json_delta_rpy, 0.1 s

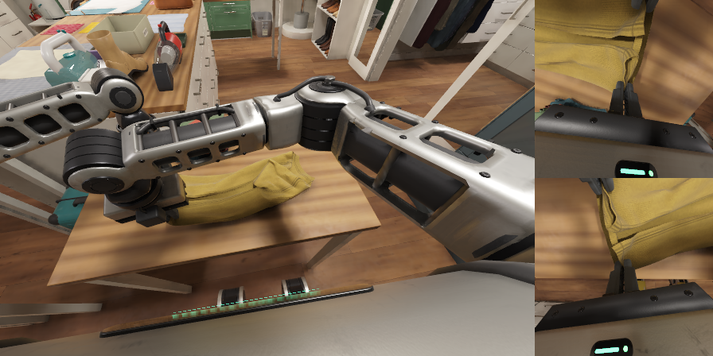R 299 178 900, 13 8 -99, 22 -97 -5, 4. L 412 206 896, -13 2 -99, -21 98 5, 4. Base. Head -8 55. Camera 111 -10 1267, 57 -8 -82, -14 -99 0

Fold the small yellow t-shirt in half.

{"right": {"position": {"x": -1.9, "y": 7.5, "z": 7.6}, "rotation": {"roll": 1.3, "pitch": 0.8, "yaw": 0.3}, "grip": 0.06}, "left": {"position": {"x": -1.6, "y": 7.4, "z": 7.1}, "rotation": {"roll": 1.5, "pitch": 0.2, "yaw": 0.0}, "grip": 0.00}}
